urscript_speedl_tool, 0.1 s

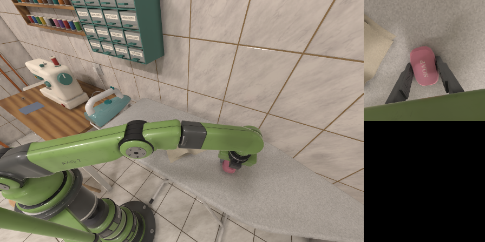R 192 498 274, 9 96 26, 95 0 -32, 51. Camera 1390, 0 70 72, 100 0 0

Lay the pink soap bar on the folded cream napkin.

speedl(in_tool([0.038, -0.070, -0.092, -0.11, 0.00, 0.39]), a=5)
rq_move(153)
